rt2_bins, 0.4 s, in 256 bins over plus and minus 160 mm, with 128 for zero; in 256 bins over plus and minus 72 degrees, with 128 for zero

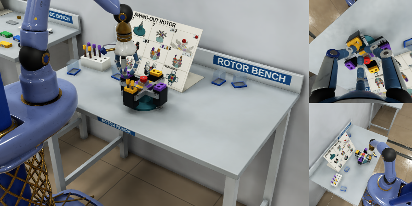R 336 -212 179, 1 0 -100, 89 46 1, 24, tips 0 -20 147, 17 10 147, -17 10 147. Base. Camera -783 -1144 943, 69 49 -53, 57 -82 -1

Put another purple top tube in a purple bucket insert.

0 165 184 137 128 129 114 213 128 128 128 128 128 128 128 128 128 128 128 128
